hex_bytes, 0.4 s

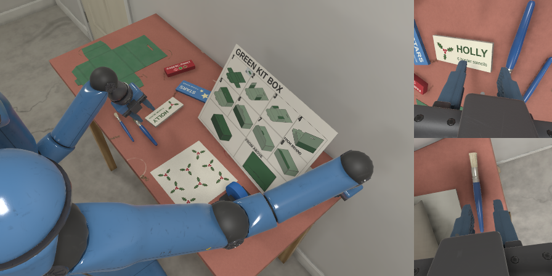R 367 849 440, 14 95 27, 54 15 -83, 30. L -210 846 720, 34 91 25, -72 42 -55, 46. Camera 919, 0 81 59, 100 0 0

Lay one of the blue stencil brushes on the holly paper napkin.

8A27889767EF7EC813AE980080080080080080082D
